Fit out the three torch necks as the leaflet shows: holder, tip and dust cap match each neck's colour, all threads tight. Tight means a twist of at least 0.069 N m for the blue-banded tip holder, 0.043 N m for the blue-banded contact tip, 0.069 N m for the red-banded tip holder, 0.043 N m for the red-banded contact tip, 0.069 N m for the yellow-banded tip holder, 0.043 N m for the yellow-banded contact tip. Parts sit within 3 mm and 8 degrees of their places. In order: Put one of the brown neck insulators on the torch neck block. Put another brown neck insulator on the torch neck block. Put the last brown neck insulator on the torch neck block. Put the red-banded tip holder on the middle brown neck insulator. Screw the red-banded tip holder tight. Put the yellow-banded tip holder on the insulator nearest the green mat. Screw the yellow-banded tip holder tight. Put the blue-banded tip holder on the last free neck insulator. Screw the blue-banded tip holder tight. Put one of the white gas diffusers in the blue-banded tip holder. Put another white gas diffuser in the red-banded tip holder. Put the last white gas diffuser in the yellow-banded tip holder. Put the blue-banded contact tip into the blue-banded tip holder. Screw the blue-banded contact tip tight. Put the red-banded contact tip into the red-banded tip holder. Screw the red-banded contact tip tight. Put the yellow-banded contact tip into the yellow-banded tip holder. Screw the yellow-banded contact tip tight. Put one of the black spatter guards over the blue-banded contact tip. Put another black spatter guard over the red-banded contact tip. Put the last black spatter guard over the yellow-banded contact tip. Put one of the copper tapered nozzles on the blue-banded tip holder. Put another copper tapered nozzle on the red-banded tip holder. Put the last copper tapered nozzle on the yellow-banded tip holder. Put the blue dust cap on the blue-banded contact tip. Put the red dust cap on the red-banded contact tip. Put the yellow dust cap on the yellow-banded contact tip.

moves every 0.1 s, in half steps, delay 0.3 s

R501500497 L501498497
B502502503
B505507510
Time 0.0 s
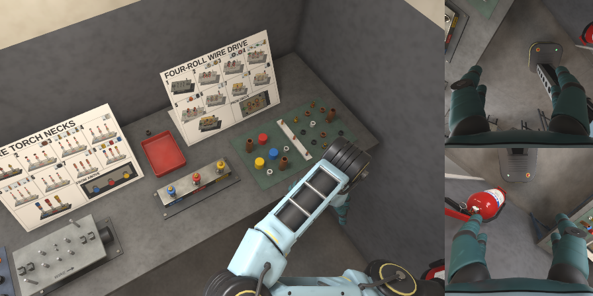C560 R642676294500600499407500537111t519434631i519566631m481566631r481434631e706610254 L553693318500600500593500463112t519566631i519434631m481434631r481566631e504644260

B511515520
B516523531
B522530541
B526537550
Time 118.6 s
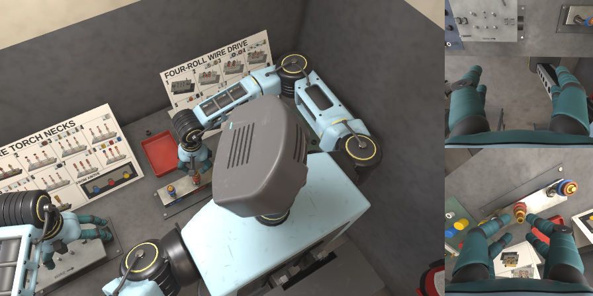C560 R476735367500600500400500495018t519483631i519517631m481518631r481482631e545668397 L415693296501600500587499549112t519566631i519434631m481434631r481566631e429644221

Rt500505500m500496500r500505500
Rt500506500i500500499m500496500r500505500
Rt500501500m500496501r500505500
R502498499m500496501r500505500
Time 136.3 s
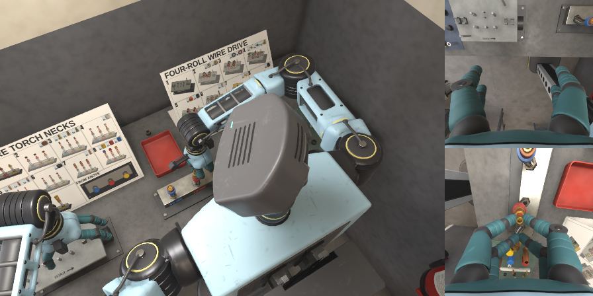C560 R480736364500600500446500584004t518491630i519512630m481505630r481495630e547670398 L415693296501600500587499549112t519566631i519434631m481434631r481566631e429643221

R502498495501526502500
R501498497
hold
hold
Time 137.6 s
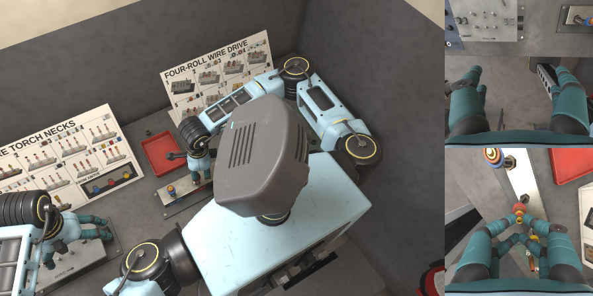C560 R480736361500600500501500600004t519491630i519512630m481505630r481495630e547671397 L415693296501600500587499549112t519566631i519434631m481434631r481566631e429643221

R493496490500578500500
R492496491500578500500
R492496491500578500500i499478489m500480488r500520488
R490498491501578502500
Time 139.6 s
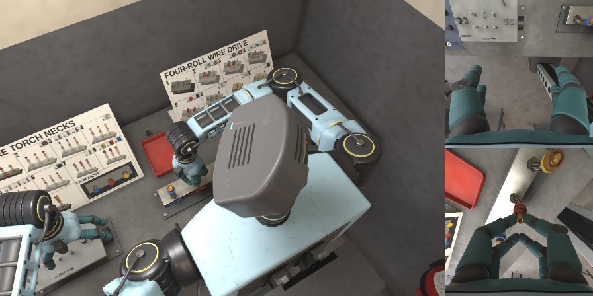C560 R472736359500600500578500438004t518492630i519513631m481505630r481495630e540677394 L415693296501600500587499549112t519566631i519434631m481434631r481566631e429644221

R497498512503578501500i499476487
R499498513500578500500
R500498515500578500500
R502498514500578500500
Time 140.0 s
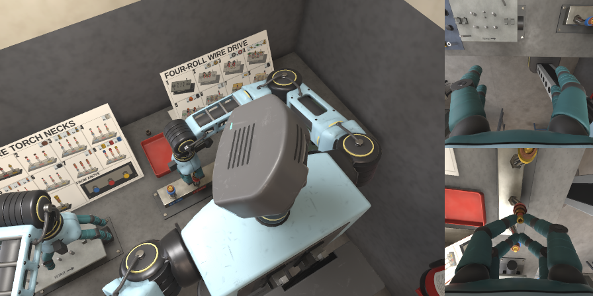C560 R471736360500600501549500413004t518492630i519513631m481505630r481495630e540678393 L415693296501600500587499549112t519566631i519434631m481434631r481566631e429644221

R504498514500578500500
R506498515502578499500
R506498515500578500500
R506498513502578499500
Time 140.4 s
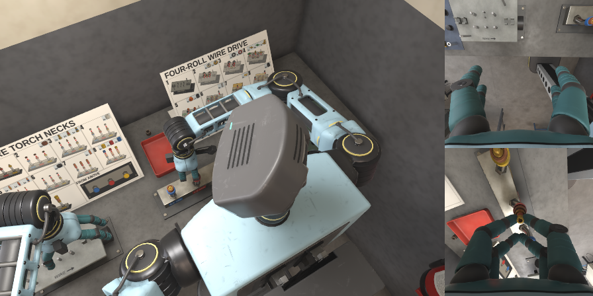C560 R471736362500600500508500400004t518492630i519513631m481505630r481495630e541680393 L415693296501600500587499549112t519566631i519434631m481434631r481566631e429644221

R507498512500578500500
R509498511500572500500i499476487
R508498508500552500500i499476487
Rt501512495i499476487
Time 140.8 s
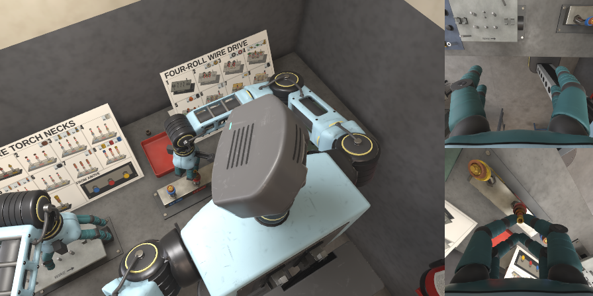C560 R471736364501600500464500407004t518492630i519513631m481505630r481495630e542681393 L415693296501600500587499549112t519566631i519434631m481434631r481566631e429644221

Ri499476487
Ri499476487
Ri499476487
Rt500510495i499479489m500483490r500517490
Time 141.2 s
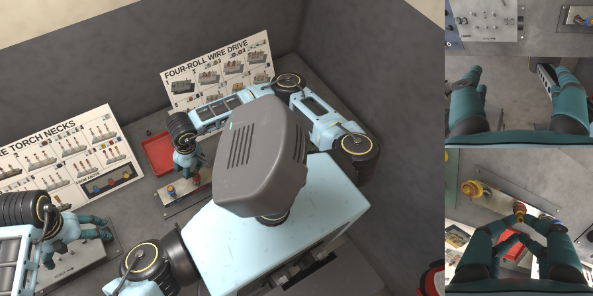C560 R472736365501600500440500420005t519492630i519513631m481505630r481495630e543682394 L415693296501600500587499549112t519566631i519434631m481434631r481566631e429644221

Rt500505498i499489496m500491496r500509496
Rt499500500i500499500m500499500r500501500
Rt500498500i500502500m500502500r500498500
Rt500496500i500504500m500504500r500496500
Rt500491500i500509500m500511500r500489500
Rt500491500i500510499m500511500r500489500
Ri500505499
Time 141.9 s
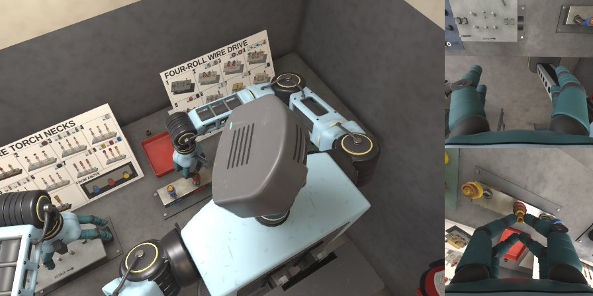C560 R472736365501600500440501420009t519490631i519515631m481507631r481493631e543682394 L415693296501600500587499549112t519566631i519434631m481434631r481566631e429644221

Ri500499500r500495500
hold
Rm500501500
hold
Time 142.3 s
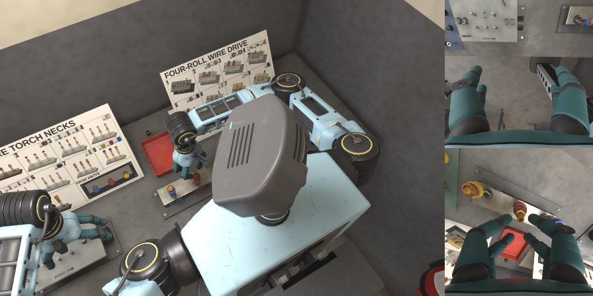C560 R472736366501600500440501420026t519480631i519522631m481518631r481482631e543682394 L415693296501600500587499549112t519566631i519434631m481434631r481566631e429644221

hold
R501500497500484500500
R500500496500464500500
R496498491500434500500
R496498486501410502500
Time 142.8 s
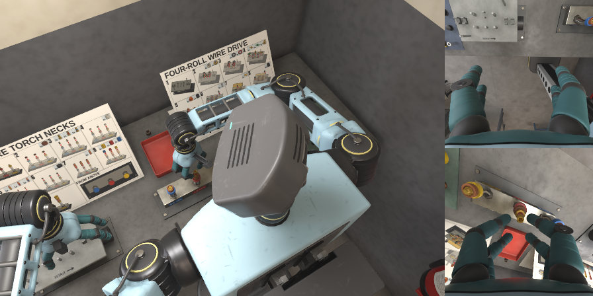C560 R472736365501600500441501419023t519480631i519520631m481519631r481481631e543682394 L415693296501600500587499549112t519566631i519434631m481434631r481566631e429644221

R496498482500394500500
R500498480500388500500
R502498479500388500500
R504498479500386500500
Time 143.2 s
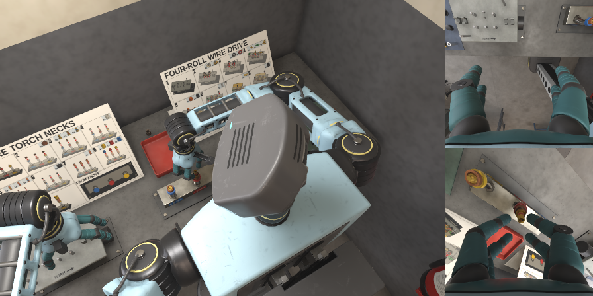C560 R471736364501600500472501404023t519480631i519520631m481519631r481481631e541681393 L415693296501600500587499549112t519566631i519434631m481434631r481566631e429644221

R506498480500386500500
R510498483500386500500
R512498484500386500500
R515498485500386500500
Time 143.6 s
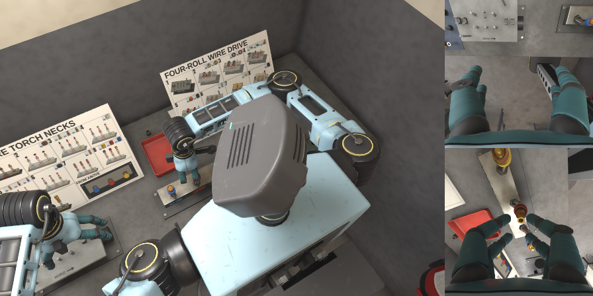C560 R471736361501600501534501406023t519480631i519520631m481519631r481481631e540678393 L415693296501600500587499549112t519566631i519434631m481434631r481566631e429644221

R519500487500386500500
R520500491500388500500
R522498495500388500500
R521498497499388498500
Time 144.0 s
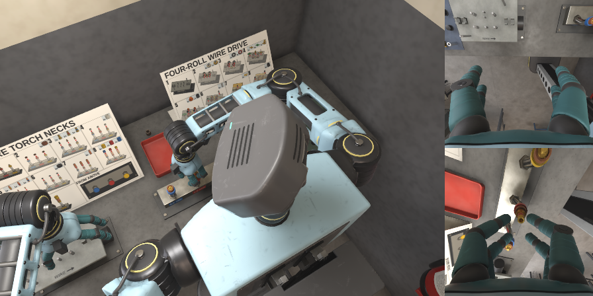C560 R472736359500600501584501445023t519480631i519520631m481519631r481481631e540677394 L415693296501600500587499549112t519566631i519434631m481434631r481566631e429644221

R522498499499386498500
R521498502499386498500
R519498505500386500500
R520498506500386500500
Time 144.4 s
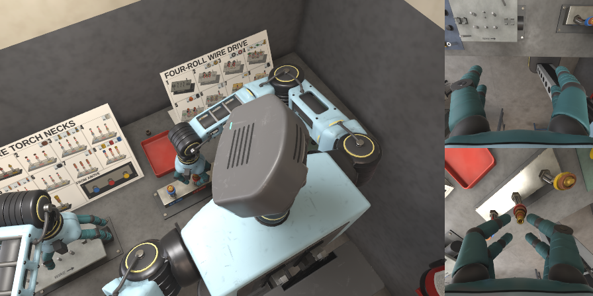C560 R475736358500600501599500513023t519480631i519520631m481519631r481481631e542675395 L415693296501600500587499549112t519566631i519434631m481434631r481566631e429644221

R519500509500386500500
R517500510498386501500
R515500513500386500500
R512500517500386500500
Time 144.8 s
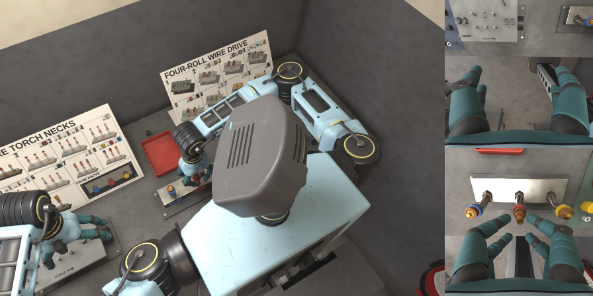C560 R478736358500600501577500563023t519480631i519520631m481519631r481481631e544673396 L415693296501600500587499549112t519566631i519434631m481434631r481566631e429644221

R510500517500386500500
R508500518499388498500
R504500518499388498500
R501500517500386500500
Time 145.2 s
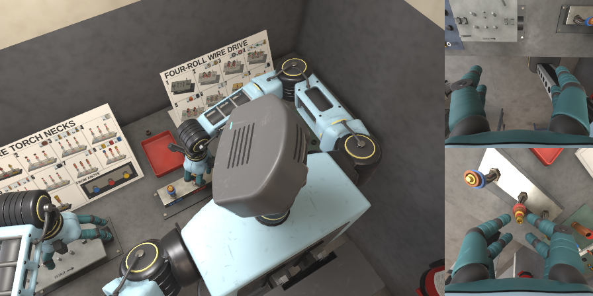C560 R480736361499600500517500599023t519480631i519520631m481519631r481481631e547671397 L415693296501600500587499549112t519566631i519434631m481434631r481566631e429644221

R496500517500386500500
R494498516500386500500
R489498516500386500500
R489498514500386500500
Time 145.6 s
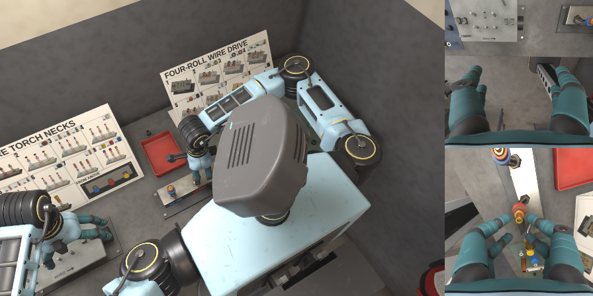C560 R480736363500600500463500593023t519480631i519520631m481519631r481481631e548670398 L415693296501600500587499549112t519566631i519434631m481434631r481566631e429644221

R488500512500386500500
R488500507500390500500
R489500505500404500500
R490498502500424500500
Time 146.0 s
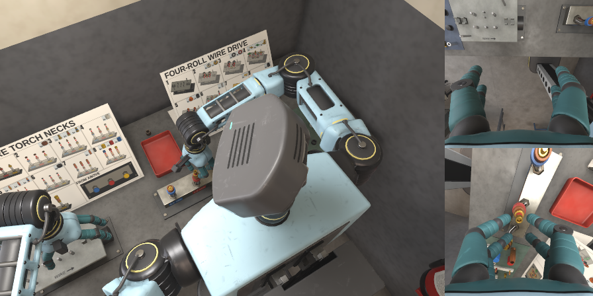C560 R478736366500600500415501553023t519480631i519520631m481519631r481481631e547669398 L415693296501600500587499549112t519566631i519434631m481434631r481566631e429644221

R496498500500452500500
hold
R502500499
hold
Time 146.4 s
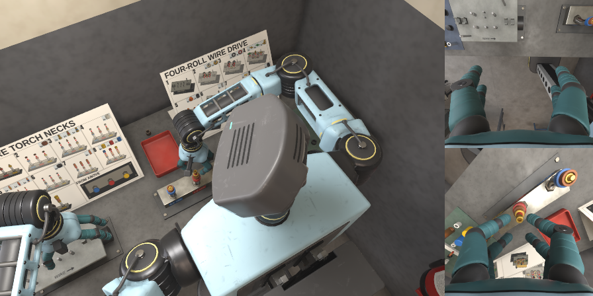C560 R476736367501600500400501504023t519480631i519520631m481519631r481481631e545668397 L415693296501600500587499549112t519566631i519434631m481434631r481566631e429644221

hold
hold
hold
Rt500504500i500495500m500496500r500504500
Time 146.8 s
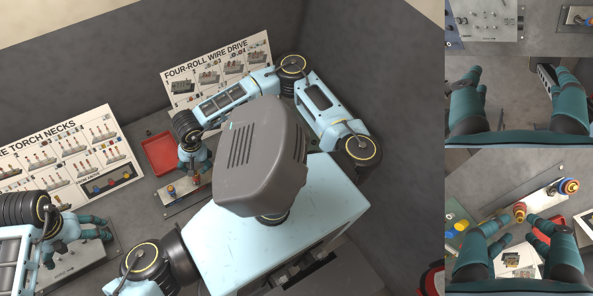C560 R476736367501600500400501497023t519480631i519520631m481519631r481481631e545668397 L415693296501600500587499549112t519566631i519434631m481434631r481566631e429644221

hold
Ri500495500r500504500
Rt500504500i500495500m500496500r500504500
Ri500495500m500496500r500504500
Rt500504500i500495500r500504500
Rt500504501i500500499m500496501r500504501
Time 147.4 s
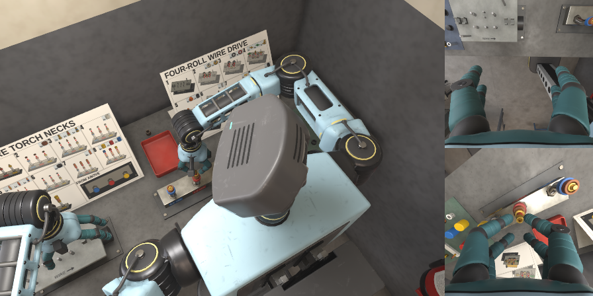C560 R476736367501600500400501497014t519484631i519515631m481515631r481485631e545668397 L415693296501600500587499549112t519566631i519434631m481434631r481566631e429644221

Ri500500499m500496500r500504500
Rt500504500m500496500r500505500
Rt500499500m500495500r500505500
Rm500495500r500505500
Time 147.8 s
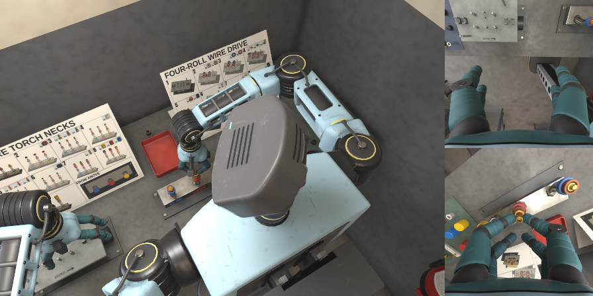C560 R476736367501600500400501497009t519489631i519514631m481511631r481490631e545668397 L415693296501600500587499549112t519566631i519434631m481434631r481566631e429644221

Rt500502500m500499500r500501500
Rt500509497i500489496m500491495r500509495
Rt500515493i500480491m500482489r500518489
Rt500518491i500475487m500477486r500524485
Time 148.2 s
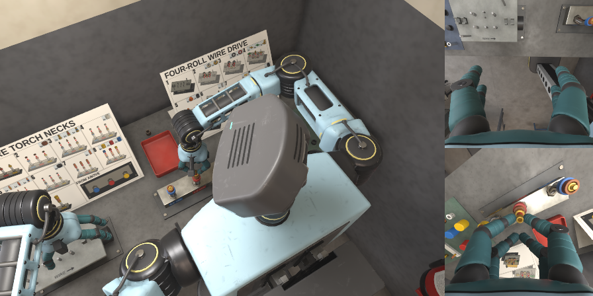C560 R476736367501600500400501497009t519488631i519514631m481507631r481493632e545668397 L415693296501600500587499549112t519566631i519434631m481434631r481566631e429644221

hold
hold
Ri500476487
hold
R501496497
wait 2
R505496498501524502500
R509496496501550502500
R513496494501572502500
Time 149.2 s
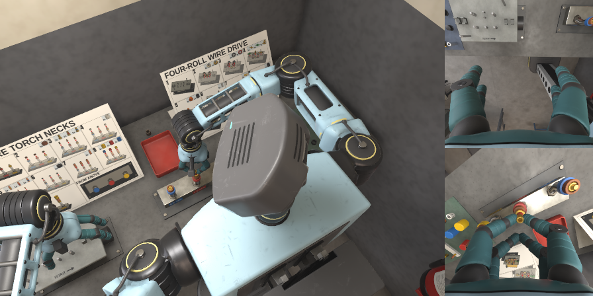C560 R476736367501600500400501497004t519492631i519512630m481505630r481495630e545668397 L415693296501600500587499549112t519566631i519434631m481434631r481566631e429644221

R515496494498580501500
R514496492498582501500
R513496490498582501500
R512494488500582500500
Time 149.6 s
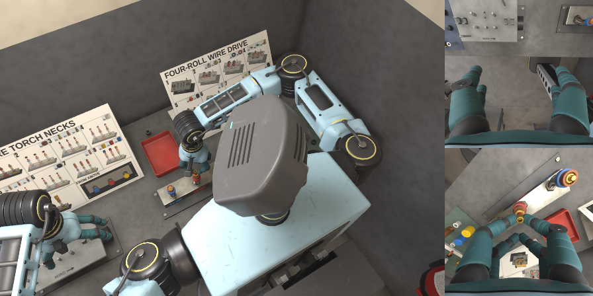C560 R477736367500600500404500528004t518492631i519512630m481505630r481495630e546668397 L415693296501600500587499549112t519566631i519434631m481434631r481566631e429644221

R510494487500584500500
R509494485500584500500
R509496485499584503500
R507496486499582503500
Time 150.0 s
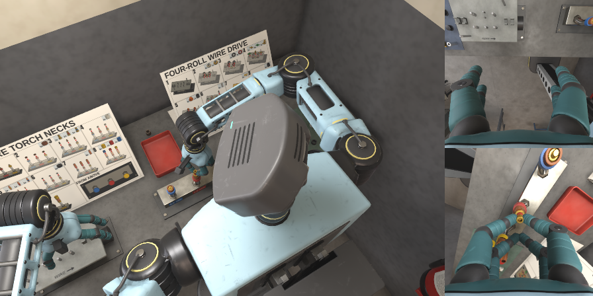C560 R479736365501600500426501567004t518492631i519512630m481505630r481495630e547669398 L415693296501600500587499549112t519566631i519434631m481434631r481566631e429644221

R504496485499582503500
R504496483501582502500
R501496482501584502500e492498497
R499496483500584500500
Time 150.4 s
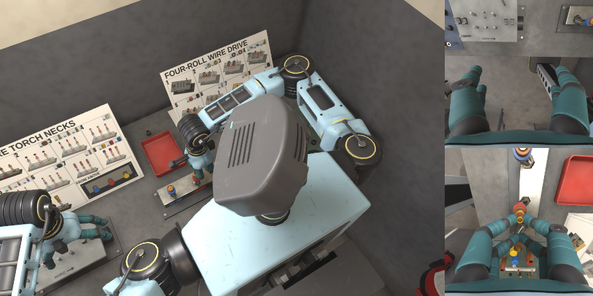C560 R480736363500600500458500591004t518492631i519512630m481505630r481495630e547670398 L415693296501600500587499549112t519566631i519434631m481434631r481566631e429644221

R497496484500582500500
R497496484499582503500
R495496485501582502500
R494496485501582502500
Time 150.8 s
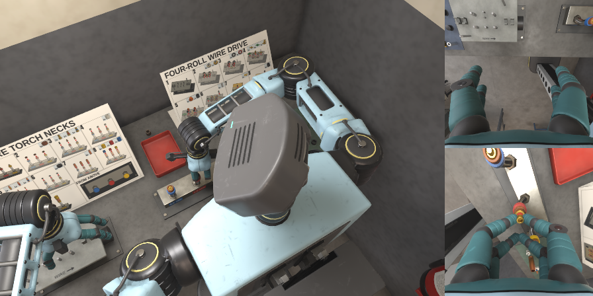C560 R480736361501600500508500600004t518492631i519512630m481505630r481495630e546670397 L415693296501600500587500549112t519566631i519434631m481434631r481566631e429643221

R492496486501582502500
R491494489501582502500
R491494489501584502500
R490494491501584502500
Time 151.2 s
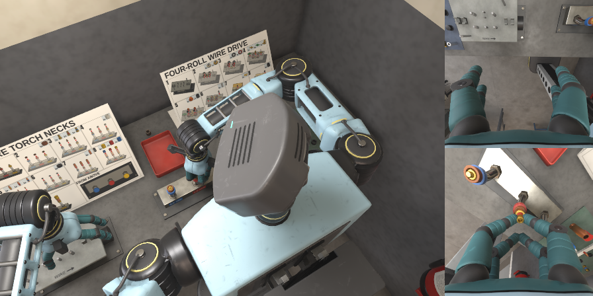C560 R479736359500600500551500586003t518492630i519512630m481505630r481495630e545672396 L415693296501600500587500549112t519566631i519434631m481434631r481566631e429643221

R489494494501582502500
R487494495501582502500t501515493i499475487
R488494497501582502500
R487494499501582502500
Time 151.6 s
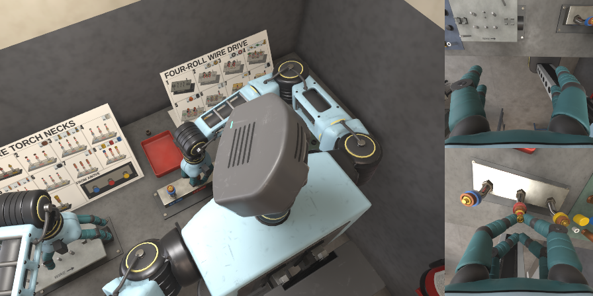C560 R478736357500600500583499555003t518492630i519512630m481505630r481495630e543673396 L415693296501600500587499549112t519566631i519434631m481434631r481566631e429643221

R487494501501582502500
R486494502501584502500
R486494504501584502500
R487496506503584501500
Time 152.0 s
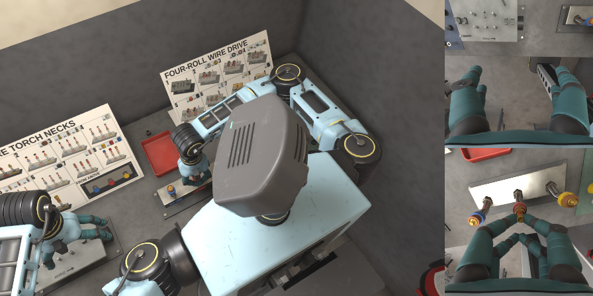C560 R476736357500600500598500519003t519492631i519512631m481505630r481495630e542675395 L415693296501600500587499549112t519566631i519434631m481434631r481566631e429643221

R490496507503582501500i499475486
R491496508503582501500
R493494510501582502500
R493494510500582500500
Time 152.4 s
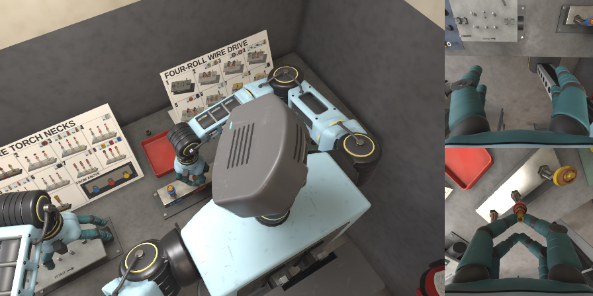C560 R473736357500600500595500468003t519493631i519512631m481505630r481495630e540676394 L415693296501600500587499549112t519566631i519434631m481434631r481566631e429643221

R494494511500582500500
R496496511502582499500
R497496512502584499500
R499494513502584499500
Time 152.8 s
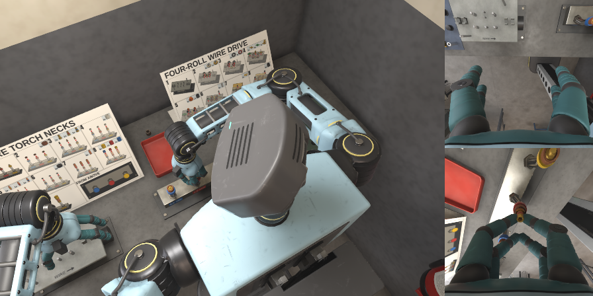C560 R472736358500600500575500434003t519492631i519512631m481505630r481495630e540678393 L415693296501600500587499549112t519566631i519434631m481434631r481566631e429643221

R499494513502584499500
R502494514502582499500
R504496514500582500500
R506494513500582500500
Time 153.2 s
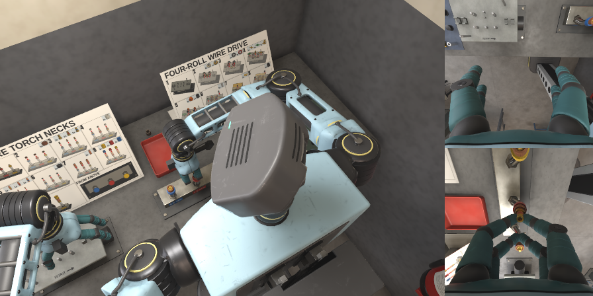C560 R470736360500600500538500408003t519492631i519512630m481505630r481495630e540679393 L415693296501600500587499549112t519566631i519434631m481434631r481566631e429643221

R506494513500582500500
R507494512502582499500
R509494511502582499500
R511496510500582500500
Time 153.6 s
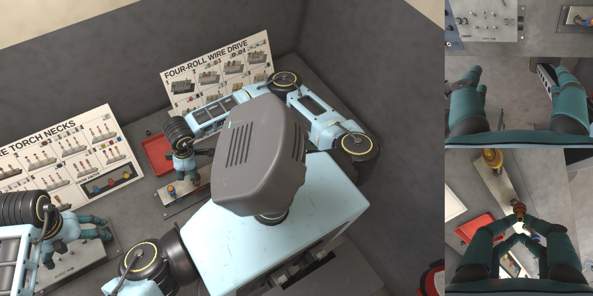C560 R470736363500600500488500401003t519492631i519511630m481505630r481495630e541680393 L415693296501600500587499549112t519566631i519434631m481434631r481566631e429643221

R512496508500578500500
R511496504500558500500
hold
hold
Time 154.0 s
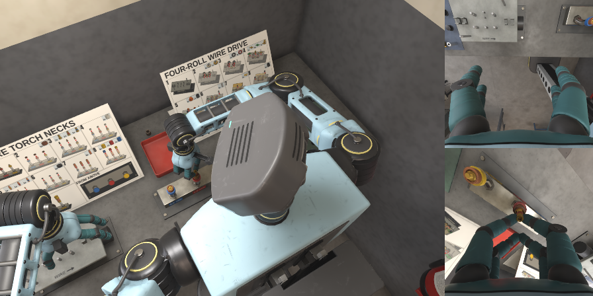C560 R471736365500600500451501413002t519492631i519511630m481505630r481495630e543682393 L415693296501600500587499549112t519566631i519434631m481434631r481566631e429643221

hold
hold
hold
R504498498500500500500
